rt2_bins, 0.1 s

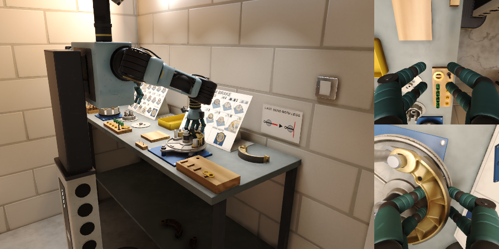R 480 -8 74, 0 -1 -100, 97 25 0, 29, tips 18 -23 130, 19 23 131, -19 23 131, -19 -22 131. L 303 335 200, 0 0 -100, -100 -2 0, 32, tips 19 24 131, 19 -24 131, -19 -24 131, -19 23 131. Base. Camera -319 -1090 527, 55 79 -29, 82 -57 0

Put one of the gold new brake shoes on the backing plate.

0 128 128 129 128 128 129 222 128 121 131 129 138 133 129 139 134 129 118 133 128 128 128 128 128 128 183 128 128 128 128 128 128 128 128 128 128 128 128 128 128 128
